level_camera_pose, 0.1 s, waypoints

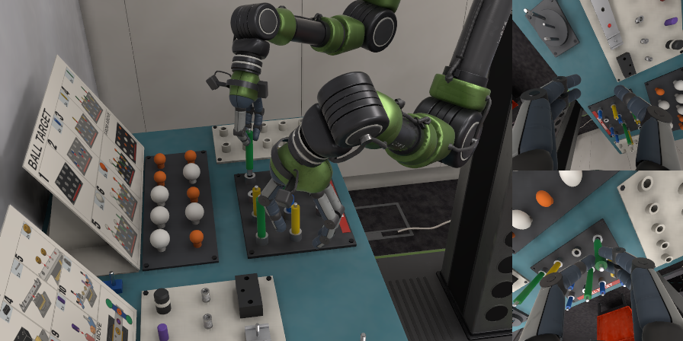R -45 722 1118, 0 100 0, 34 0 94, 5, tips 0 -11 144, 12 10 146, -12 13 146. L 43 636 724, 0 100 0, -90 0 44, 48, tips 0 33 146, 12 -32 147, -12 -32 147. Base. Camera 843, -2 59 81, 100 4 0
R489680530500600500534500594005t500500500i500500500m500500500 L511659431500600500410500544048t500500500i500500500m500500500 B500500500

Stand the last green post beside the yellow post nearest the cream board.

R489681530500600500534500594000t500507497i500495497m500493497
